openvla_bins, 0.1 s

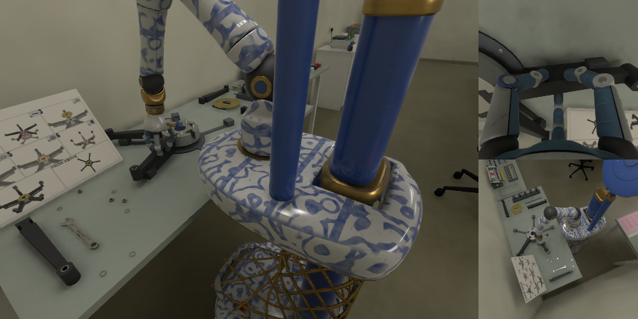R -291 -34 877, -7 85 53, -78 29 -56, 37, tips 0 -26 145, 20 7 143, -28 17 147. Base. Camera 1296, -3 -83 -56

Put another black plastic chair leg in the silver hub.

128 128 128 128 128 128 79 128 126 128 131 131 129 126 129 128 128 128 128
